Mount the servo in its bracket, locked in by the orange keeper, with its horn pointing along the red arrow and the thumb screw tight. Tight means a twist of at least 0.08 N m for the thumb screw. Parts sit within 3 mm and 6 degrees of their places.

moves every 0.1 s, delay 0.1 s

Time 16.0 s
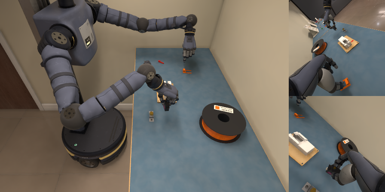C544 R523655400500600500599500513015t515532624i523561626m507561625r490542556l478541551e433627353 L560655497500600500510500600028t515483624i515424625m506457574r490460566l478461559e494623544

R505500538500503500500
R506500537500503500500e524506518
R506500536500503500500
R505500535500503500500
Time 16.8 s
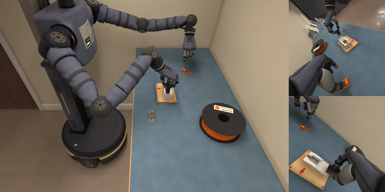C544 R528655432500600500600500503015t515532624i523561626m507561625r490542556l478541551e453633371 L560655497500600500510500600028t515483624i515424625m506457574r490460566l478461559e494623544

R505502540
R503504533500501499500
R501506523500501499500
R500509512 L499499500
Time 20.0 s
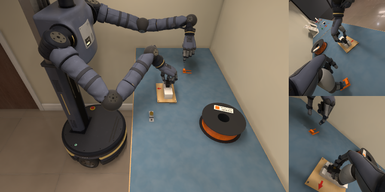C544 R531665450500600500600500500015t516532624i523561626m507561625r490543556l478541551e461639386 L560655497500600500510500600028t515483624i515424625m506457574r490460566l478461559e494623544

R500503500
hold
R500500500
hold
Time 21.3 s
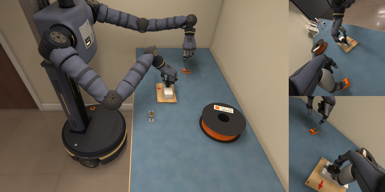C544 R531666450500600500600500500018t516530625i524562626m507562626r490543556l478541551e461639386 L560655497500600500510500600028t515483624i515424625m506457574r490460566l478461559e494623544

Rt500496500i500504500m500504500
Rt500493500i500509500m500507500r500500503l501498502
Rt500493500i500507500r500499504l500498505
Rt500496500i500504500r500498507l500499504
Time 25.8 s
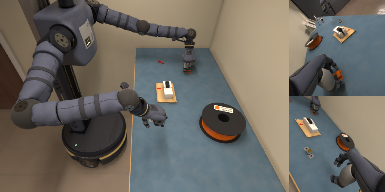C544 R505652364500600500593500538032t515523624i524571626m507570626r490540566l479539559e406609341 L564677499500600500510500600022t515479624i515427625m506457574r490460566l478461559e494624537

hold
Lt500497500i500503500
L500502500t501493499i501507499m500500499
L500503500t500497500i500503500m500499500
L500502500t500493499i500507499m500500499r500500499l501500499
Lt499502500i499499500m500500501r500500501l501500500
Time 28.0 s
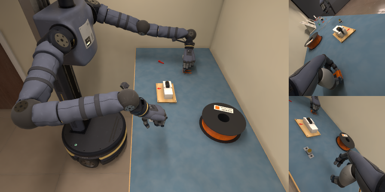C544 R505652364500600500593500538032t515523624i524571626m507570626r490540566l479539559e406609341 L564678499500600500510500600007t515469624i515438625m506456569r490460561l479460555e494624537

hold
L500498500m500500497r500499498l500499498
L499490500500498500500
L497482499500496500500
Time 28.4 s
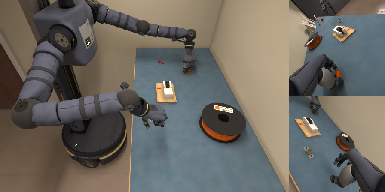C544 R505652364500600500593500538032t515523624i524571626m507570626r490540566l479539559e406609341 L564677499500600500510500600007t515469624i515438625m507456565r491459558l479460552e494624537

L497478497500494500500m500499498r499499499l500499499
L497477494500491500500
L496477492500489500500
L495479490500488500500r500498499
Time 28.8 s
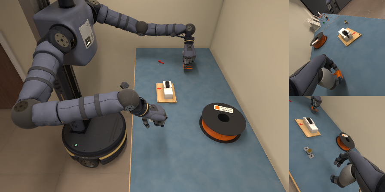C544 R505652364500600500593500538032t515523624i524571626m507570626r490540566l479539559e406609341 L563668497500600500498500600008t515469624i515438625m507455563r490459557l478458551e492628543

L496481489500488500500
L495484487499487500500
L495486485499487500500
L495489484500488500500
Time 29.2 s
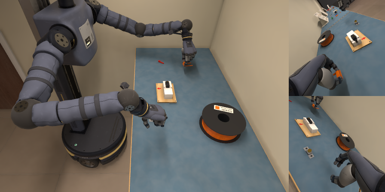C544 R505652364500600500593500538032t515523624i524571626m507570626r490540566l479539559e406609341 L561661492500600500482500598008t515469624i515438625m507455563r490457556l478458551e490631546

L495492484500488500500e498504501
L494495484500488500500
L493497484500487500500
L492499483500487500500
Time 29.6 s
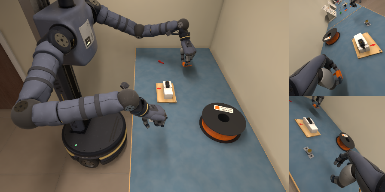C544 R505652364500600500593500538032t515523624i524571626m507570626r490540566l479539559e406609341 L558657485500600500462500593008t515469624i515438625m507455563r490457556l478458551e488634546

L492499482500488500500
L492500482500488500500
L493499481500488500500
L493498480500488500500
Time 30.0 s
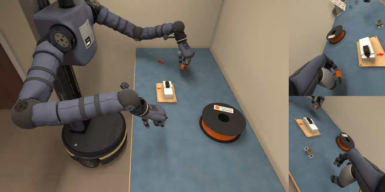C544 R505652364500600500593500538032t515523624i524571626m507570626r490540566l479539559e406609341 L555657477500600500445500584008t515469624i515438625m507455563r490457556l478458551e486638544

L492498480500487500500
L491498481500487500500
L492499481500488500500
L492500479500488500500
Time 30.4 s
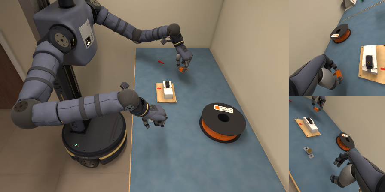C544 R505652364500600500593500538032t515523624i524571626m507570626r490540566l479539559e406609341 L551656468500600500430500572008t515469624i515438625m507455563r490457556l478458551e486640540

L491500478500488500500
L491498477500488500500
L491498477501487500500
L492498476500487500500
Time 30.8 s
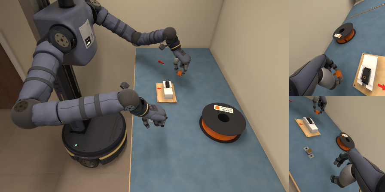C544 R505652364500600500593500538032t515523624i524571626m507570626r490540566l479539559e406609341 L548656459499600500418500558008t515469624i515438625m507455563r490457556l478458551e485641532

L492499476500488500500
L490500476500488500500
L489500477500487499500
L489501477501487500500e500494481
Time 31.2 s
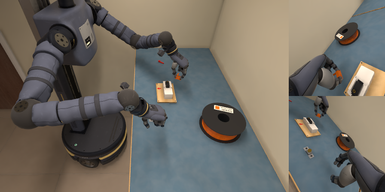C544 R505652364500600500593500538032t515523624i524571626m507570626r490540566l479539559e406609341 L544655448499600500409500541008t515469624i515438625m507455563r490457556l478458551e484641522

L488500477501488500500e504488484
L486499476500488500500e504487483
L484501473500488500500e503486481
L482504472500488500500e503484479
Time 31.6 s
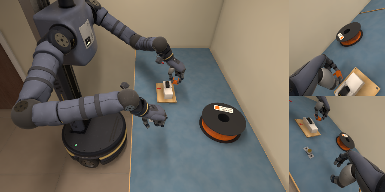C544 R505652364500600500593500538032t515523624i524571626m507570626r490540566l479539559e406609341 L538656438499600500403499523008t515469624i515438625m507455563r490457556l478458551e485637515

L482506474500487500500e501486480
L484509479500488500500e499489481
L489512487500490500500e499491487
L495513494500492500500e501492493
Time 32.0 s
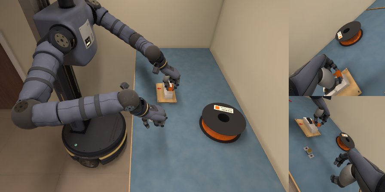C544 R505652364500600500593500538032t515523624i524571626m507570626r490540566l479539559e406609341 L531659428500600500400500506008t515469624i515438625m507455563r490457556l478458551e485631506

L499515499e503495500
L500515502e504497505
L500510502
hold
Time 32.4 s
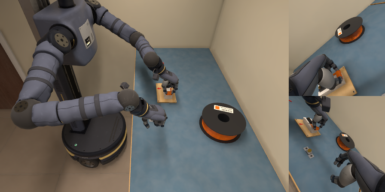C544 R505652364500600500593500538032t515523624i524571626m507570626r490540566l479539559e406609341 L530665427500600501400500500008t515469624i515438625m507455563r490457556l478458551e486629505

L500500501500499500500
L500500501
hold
hold
L500500501499500500500e503498504
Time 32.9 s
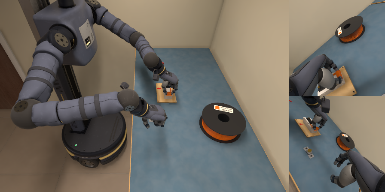C544 R505652364500600500593500538032t515523624i524571626m507570626r490540566l479539559e406609341 L530666427500600500400500499008t515469624i515438625m507455563r490457556l478458551e486629505

L500501502498500500500
L501501503e504496507
L500501503
Le504493503
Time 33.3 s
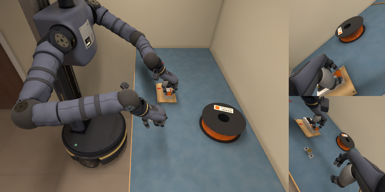C544 R505652364500600500593500538032t515523624i524571626m507570626r490540566l479539559e406609341 L530666428500600499400500499008t515469624i515438625m507455563r490457556l478458551e487628507

L500501500
L501501500e504493502
L500501501
Le504493502
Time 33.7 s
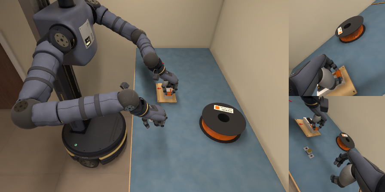C544 R505652364500600500593500538032t515523624i524571626m507570626r490540566l479539559e406609341 L530667428500600499400500499008t515469624i515438625m507455563r490457556l478458551e489626508

L500500501
Le503492501
hold
L500500500e503493501
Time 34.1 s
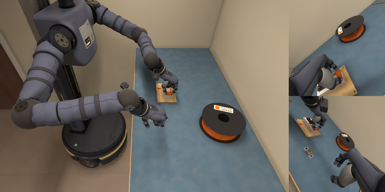C544 R505652364500600500593500538032t515523624i524571626m507570626r490540566l479539559e406609341 L530667429500600499400500499008t515469624i515438625m507455563r490457556l478458551e490623509

L500501500
Le503492501
L500501500
Le503493501
